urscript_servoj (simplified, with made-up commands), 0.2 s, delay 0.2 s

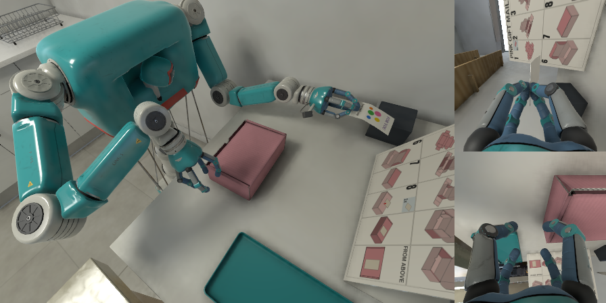R joints 54 44 -45 126 52 -101 28, 441 -160 121, 41 9 -91, 61 72 35, 57, tips 0 -35 123, 35 0 123, 0 35 123, -35 0 123. L joints 30 -6 11 89 -4 -25 40, 686 249 165, 100 1 1, 1 -71 -71, 0, tips 0 6 122, 6 0 123, 0 -6 123, -6 0 123. Torso joints 432. Base. Camera 720 -349 605, -45 47 -76, 80 59 -11
right: servoj([0.9346, 0.7692, -0.7821, 2.1944, 0.9140, -1.7560, 0.4826])
right: rq_move(141)
right: set_thumb([0.000, -0.035, 0.123])
right: set_index([0.035, 0.000, 0.123])
right: set_middle([0.000, 0.035, 0.123])
right: set_ring([-0.035, 0.000, 0.123])
left: servoj([0.5289, -0.1041, 0.1956, 1.5581, -0.0685, -0.4360, 0.7013])
left: rq_move(255)
left: set_thumb([0.000, 0.006, 0.122])
left: set_index([0.006, 0.000, 0.123])
left: set_middle([0.000, -0.006, 0.123])
left: set_ring([-0.006, 0.000, 0.123])
set_torso([0.432])
set_base([0.000, 0.000, 0.0000])

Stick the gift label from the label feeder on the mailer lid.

right: servoj([0.9309, 0.7684, -0.7845, 2.1937, 0.9107, -1.7536, 0.4821])
right: rq_move(140)
right: set_thumb([0.000, -0.036, 0.123])
left: servoj([0.5287, -0.1078, 0.1974, 1.5509, -0.0684, -0.4293, 0.6971])
left: set_thumb([0.000, -0.013, 0.107])
left: set_index([-0.019, -0.002, 0.104])
left: set_middle([-0.001, 0.014, 0.110])
left: set_ring([0.020, 0.000, 0.102])
set_torso([0.437])
